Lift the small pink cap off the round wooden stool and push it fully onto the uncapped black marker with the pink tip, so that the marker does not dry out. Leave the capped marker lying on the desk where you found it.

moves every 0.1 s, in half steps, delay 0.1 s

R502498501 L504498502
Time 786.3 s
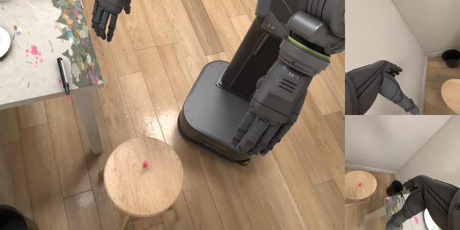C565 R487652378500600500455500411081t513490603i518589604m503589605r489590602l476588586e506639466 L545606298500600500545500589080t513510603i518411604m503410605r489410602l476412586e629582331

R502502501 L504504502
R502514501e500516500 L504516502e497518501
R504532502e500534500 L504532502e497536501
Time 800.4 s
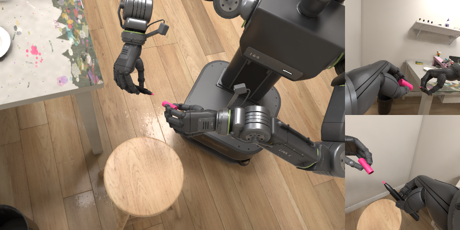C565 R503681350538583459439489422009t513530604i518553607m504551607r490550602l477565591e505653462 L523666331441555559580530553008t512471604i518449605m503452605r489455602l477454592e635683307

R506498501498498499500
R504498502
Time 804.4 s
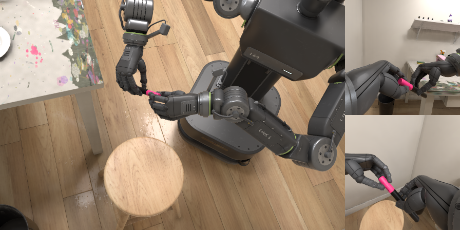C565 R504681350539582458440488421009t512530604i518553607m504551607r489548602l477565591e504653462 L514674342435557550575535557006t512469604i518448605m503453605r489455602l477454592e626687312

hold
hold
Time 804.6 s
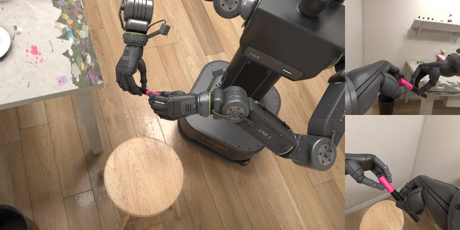C565 R504681350539582458440488421009t512530604i518553607m504551607r489548602l477565591e504653462 L514674342435557550575535557006t512469604i518448605m503453605r489455602l477454592e626687312

hold
L504496500t501491497i499508497m501503498
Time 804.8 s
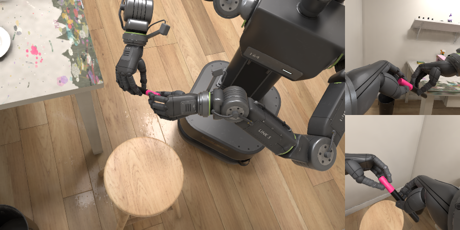C565 R504681350539582458440488421009t512530604i518553607m504551607r489548602l477565591e504653462 L513674342435557550575535557006t512469604i518448605m503453605r489455602l477454592e626687312

L507496499t499500500i500501500m500501500
Lt500501500i500499500m500499500r500499500l500499500
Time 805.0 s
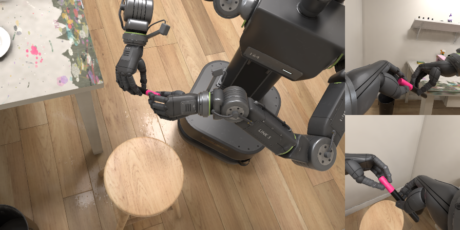C565 R504681350539582458440488421009t512530604i518553607m504551607r489548602l477565591e504653462 L513674342435557550575535557007t512470604i518448605m503453605r489455602l477454592e626687312

L507496499t500501500i500499500m500498500r500498500l500498500
Lt500502500i500499500r500497500l500497500
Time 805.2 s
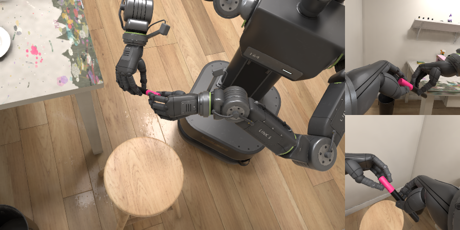C565 R504681350539582458440488421009t512530604i518553607m504551607r489549602l477565591e504653462 L514673342435557550575535557009t512471604i518446606m503451606r489455602l477454592e626687312

Lt500503500i500498500m500498500r500496500l500496500
Lt500509500i500492499m500489499r500489500l500491500
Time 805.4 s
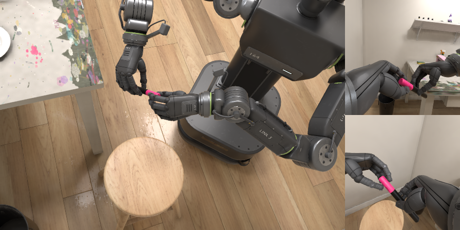C565 R504681350539582458440489421009t512530604i518553607m504551607r489548602l477565591e504653462 L514673341435557550575535557011t512472604i518445606m503450606r489454602l477453592e626687312

Lt500510500i499489499m500486499r500485500l500487500
L502498501i499492499m500490499
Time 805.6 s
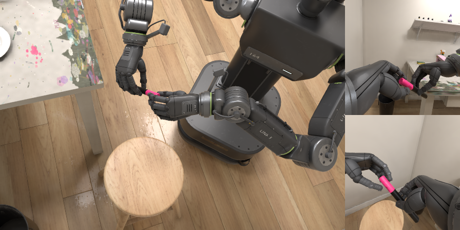C565 R504681350539582458440489421009t513530604i518553607m504551607r489548602l477565591e504653462 L514673341435557550575535557018t512475604i519442606m503447605r489449602l477449592e626687312

Lt501504500i499499500m500497500r500494500l500492500
Li500503500
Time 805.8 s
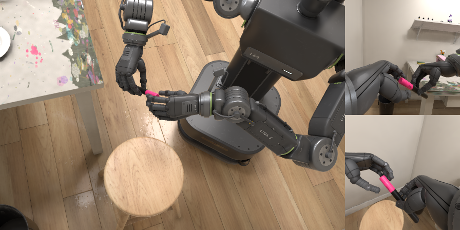C565 R504681350539582458440489421009t513531604i518553607m504551607r489548602l477565591e504653462 L514673341435557550575535557032t512481604i518435605m503437605r489439602l477440592e626687312

hold
hold
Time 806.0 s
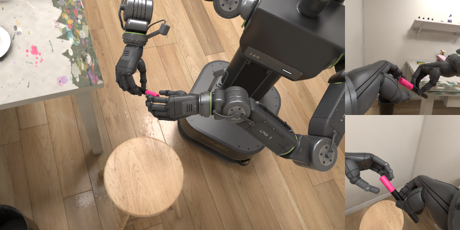C565 R504681350539582458440489421009t513531604i518553607m504551607r489548602l477565591e504653462 L514673341435557550575535557033t513482604i518437605m503437605r489438602l476437592e626687312

hold
hold
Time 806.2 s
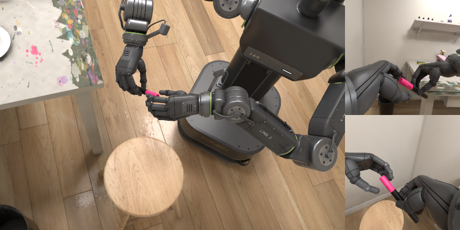C565 R504681350539582458440489421009t513531604i518553607m504551607r489548602l477565591e504653462 L514673341435557550575535557032t513483604i518438605m503438605r489438602l476436592e626687312

hold
R495498507 L505496498
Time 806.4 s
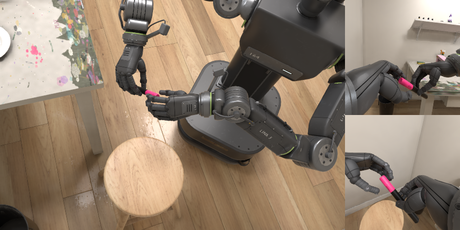C565 R504681350539582458440489421009t513531604i518553607m504551607r489548602l477565591e504653462 L514673341435557550575535557032t513483604i518438605m503438605r489438602l476436592e626687312

R483498514 L509492495
R465498526506506502500 L517484490
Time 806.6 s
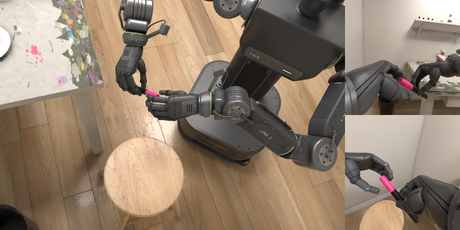C565 R504681350539582458440489421009t513531604i518553607m504551607r489548602l477565591e505653462 L514673341435557550575535557032t513483604i518438605m503438605r489438602l476436592e626687312

R443500536514514508500 L524478484
R426502540521522511500 L530472480
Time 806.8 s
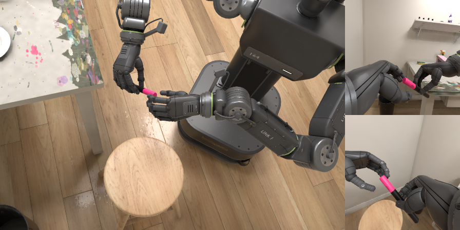C565 R502681352539582459440489421009t513531604i518553607m504551607r489548602l477565591e506652463 L515672340435557550575535557032t513483604i518438605m503438605r489438602l476436592e627687311

R421502538527526514500 L534472477
R421502536530528515500 L536472478
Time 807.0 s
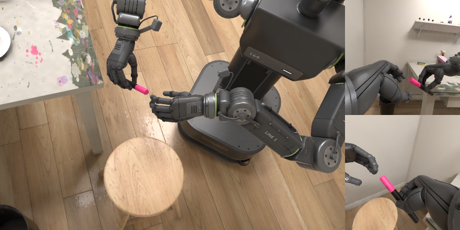C565 R496681355535585461436491424009t513531604i518553607m504551607r489548602l477565591e507650464 L517670339435557550574535557032t513483604i518438605m503438605r489438602l476436592e629686310

R423504532531530518500 L538474477
R423504532531532518500 L543476481
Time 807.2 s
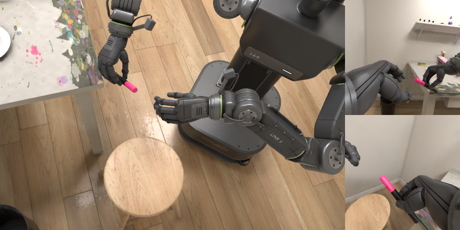C565 R489682358529589466431495428009t513531604i518553607m504551607r489548602l477565591e507649464 L520668337435557550574535557032t513483604i518438605m503438605r489438602l476436592e631685309

R421504531531532518500 L545480482
R421502531531532518500 L548484486
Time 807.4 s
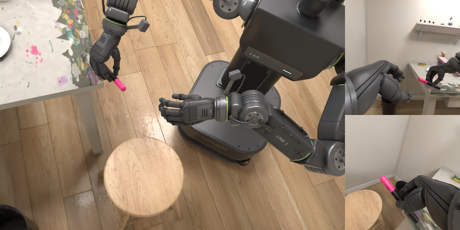C565 R483683361522593472425498434009t513531604i518554607m504551607r489548602l477565591e506648463 L523666335435557550574535557032t513483604i518438605m503438605r489438602l476436592e633684307

R421504531533530519500 L549488486
R421504531533530519500e483496464 L550490489e544496484
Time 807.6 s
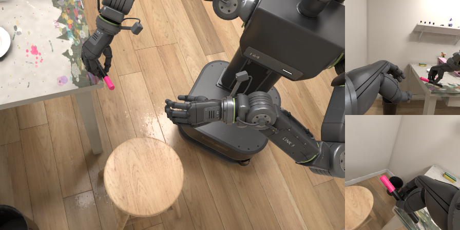C565 R476683363516596478420500440009t513531604i518554607m504551607r489548602l477565591e505648461 L526665334435557550574535557032t513483604i518438605m503438605r489438602l476436592e636684306

R421506531531532518500e492468462 L550490489e545496487
R426512529530530517500e498450460 L548490490e542496488
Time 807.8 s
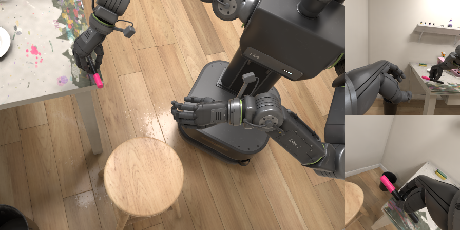C565 R470684366510599486415501447009t513531604i518554607m504551607r489548602l477565591e504648458 L530664333435557550574535557032t513483604i518438605m503438605r489438602l476436592e640684305

R434524526528528516500e499452458 L546492489e542498490
R448536519522520514500 L541494491
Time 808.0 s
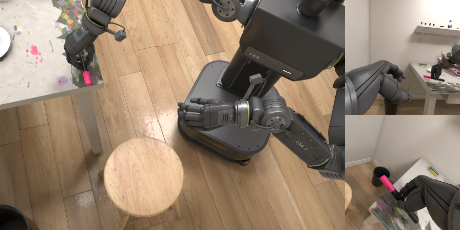C565 R463684369505600494411502455009t513531604i518554607m504552607r489548602l477565591e503645456 L534664332435557550574535557032t513483604i518438605m503438605r489438602l476436592e643684304

R468548513 L535494494
R484548506507506505500 L528494495
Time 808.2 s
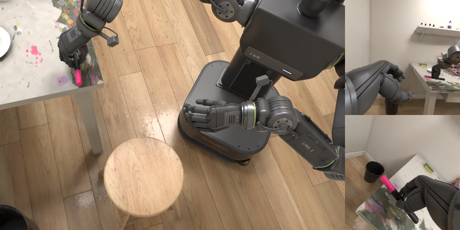C565 R458687371501600501408501461009t513531604i518554607m504552607r489548602l477565591e503641453 L537663331435557550574535557032t513483604i518438605m503438605r489438602l476436592e647683303

R496540505 L520496498
R501526503 L513496499
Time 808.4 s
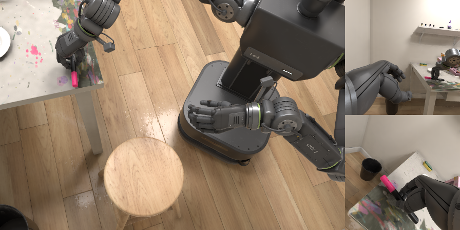C565 R456691372500600503407501463009t513531604i518554607m504552607r489548602l477565591e503642451 L539663330435557550574535557032t513483604i518438605m503438605r489438602l476436592e649683302

hold
L504498500
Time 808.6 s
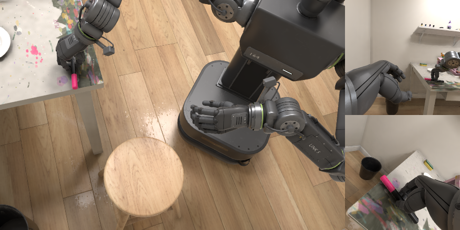C565 R456694372499600504407501463009t513531604i518554607m504552607r489548602l477565591e502643451 L540663330435557550574535557032t513483604i518438605m503438605r489438602l476436592e650683302

Rr501501500
Rr502502500
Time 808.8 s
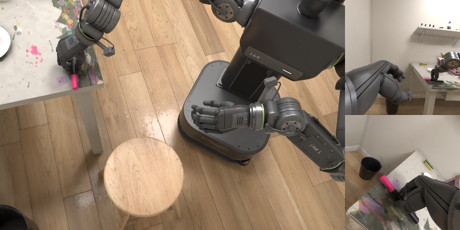C565 R456694372499600504407500463009t513531604i518554607m504551607r489548602l477565591e502643451 L541663330435557550575535557032t513483604i518438605m503438605r489438602l476436592e650683302

Rr502502500
Rr501499500
